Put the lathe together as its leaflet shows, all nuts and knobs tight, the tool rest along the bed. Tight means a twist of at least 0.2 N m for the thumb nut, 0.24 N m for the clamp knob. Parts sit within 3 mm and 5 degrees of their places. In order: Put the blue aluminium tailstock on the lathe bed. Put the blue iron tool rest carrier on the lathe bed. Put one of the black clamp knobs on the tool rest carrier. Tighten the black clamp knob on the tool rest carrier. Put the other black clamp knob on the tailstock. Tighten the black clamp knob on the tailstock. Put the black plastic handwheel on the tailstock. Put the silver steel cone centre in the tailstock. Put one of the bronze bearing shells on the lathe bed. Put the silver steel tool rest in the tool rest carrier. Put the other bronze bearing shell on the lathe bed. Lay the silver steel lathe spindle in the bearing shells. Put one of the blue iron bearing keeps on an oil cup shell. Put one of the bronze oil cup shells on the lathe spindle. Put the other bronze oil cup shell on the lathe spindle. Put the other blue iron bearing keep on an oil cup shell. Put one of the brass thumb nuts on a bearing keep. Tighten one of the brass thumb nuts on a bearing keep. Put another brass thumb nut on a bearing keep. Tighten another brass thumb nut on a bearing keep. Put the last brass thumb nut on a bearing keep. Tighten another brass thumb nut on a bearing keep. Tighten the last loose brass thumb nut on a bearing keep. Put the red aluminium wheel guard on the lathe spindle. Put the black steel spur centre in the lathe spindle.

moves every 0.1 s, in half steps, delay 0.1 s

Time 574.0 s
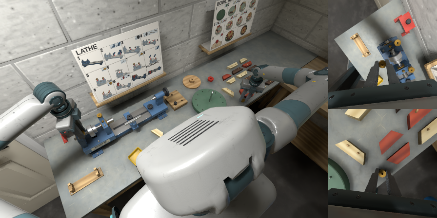C555 R641728431499600500597501474023e655614360 L412671336501600500474500596022e366614266

L457518500500458500500
L466528497502468501500
L477536496502480501500
L489536498
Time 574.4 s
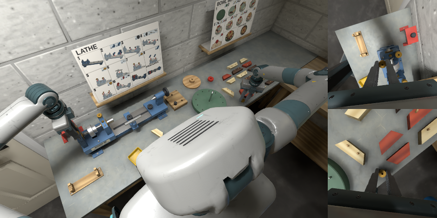C555 R641728431499600500597501474023e655614360 L405674336501600500452500588022e365614262

L497526497
hold
hold
hold
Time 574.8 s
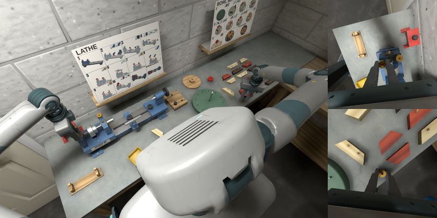C555 R641728431499600500597501474023e655614360 L405678336500600500450500587022e365617261

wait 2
L500500497498500499500
L500502497
L501506496
L501508496
